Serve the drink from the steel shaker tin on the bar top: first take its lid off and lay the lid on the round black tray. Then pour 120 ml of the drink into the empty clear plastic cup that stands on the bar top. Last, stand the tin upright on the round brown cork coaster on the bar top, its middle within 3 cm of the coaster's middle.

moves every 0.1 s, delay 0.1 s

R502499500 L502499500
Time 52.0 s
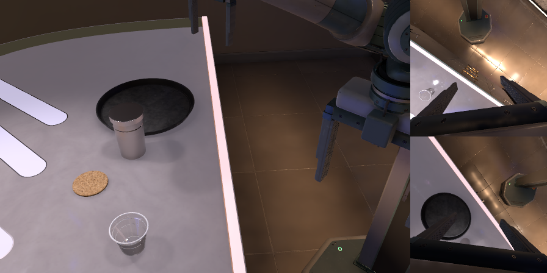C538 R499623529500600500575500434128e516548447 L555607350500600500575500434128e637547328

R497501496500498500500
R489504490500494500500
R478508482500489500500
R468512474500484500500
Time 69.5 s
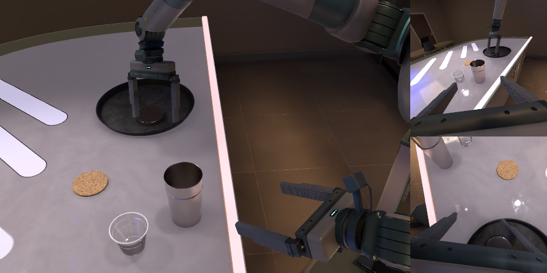C538 R456671489499594466407511534128e506553471 L522642377434542562569500573128e647602308

R521489439482482504500
R521489439482483503500
R521489440483483503500
R521488440483482503500
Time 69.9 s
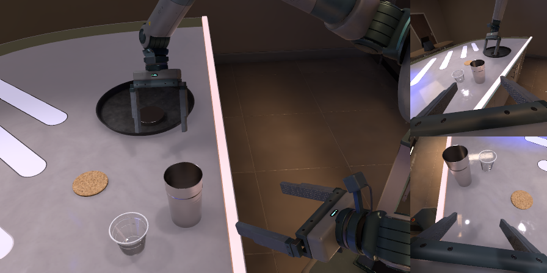C538 R462668469504585448401512512128e509547474 L522642377434542562569500573128e647602308

R522488440482482504500
R523488440482482504500
R523488442482483504500
R522488445483483503500
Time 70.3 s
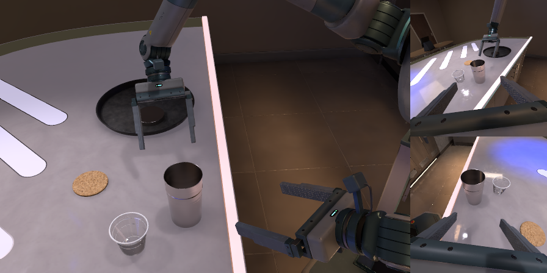C538 R469665449513574434401508489128e509546477 L522642377434542562569500573128e647602308

R520489449484484503500e494513490
R516491458487487502500e495514479
R513493468490491502500e496513473
R509496481494495501500e497511479
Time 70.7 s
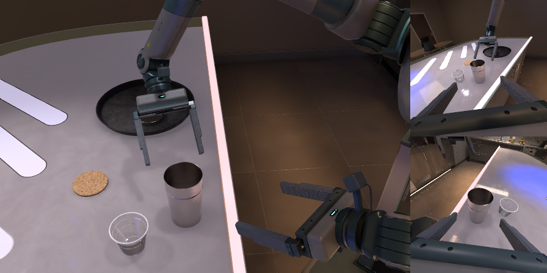C538 R475662433523563426404502471128e508549475 L522642377434542562569500573128e647601308

hold
hold
hold
hold
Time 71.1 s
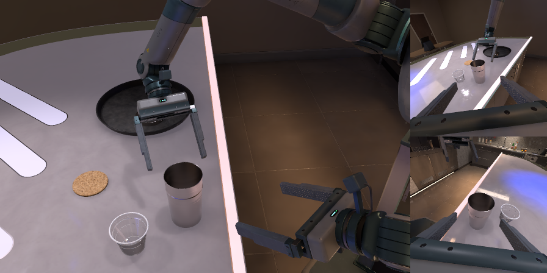C538 R477661430525560424405500468128e508551470 L522642377434542562569500573128e647601308

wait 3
R502498499
hold
hold
R504505491e498509485
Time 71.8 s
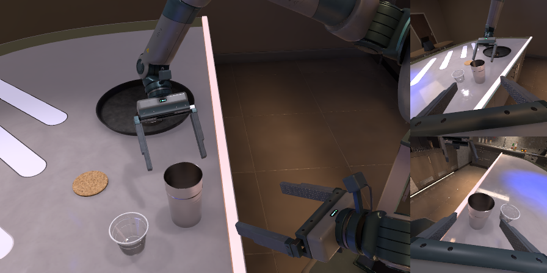C538 R477661430525560424405500468128e508551470 L522642377434542562569500573128e647601308

R507513482e498516469
R511523469e500526447
R514530460e503535432 Le498500501
R516533456e507539428
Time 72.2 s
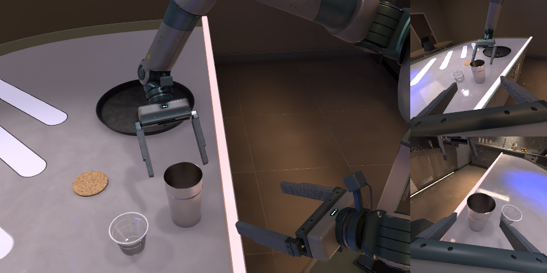C538 R478665425525560424405500468128e508554462 L522642377434542562569500573128e647601308

R515531459e510540433
R512524468e509535449
R509516479e507527465
R506508488
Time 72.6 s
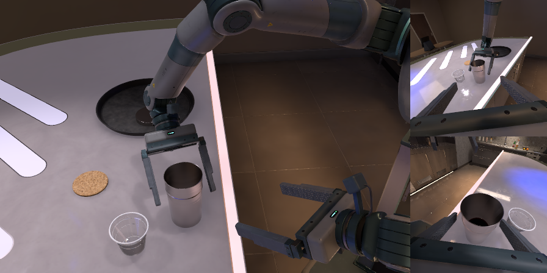C538 R482675411525560424405500468128e511565440 L522642377434542562569500573128e647601308

hold
R502500498
R501499500500500500460
R501499500500500500460
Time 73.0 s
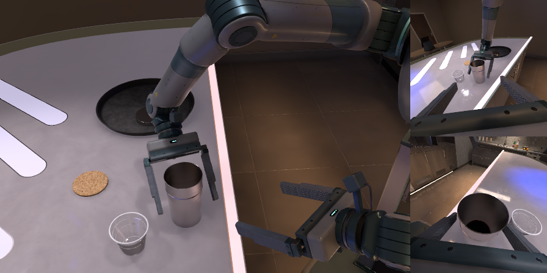C538 R484678408525560424405500468128e512569436 L522642377434542562569500573128e647600308

R501499500500500500460
R502499500500500500460
R502499500500500500490
R502499500500500501490
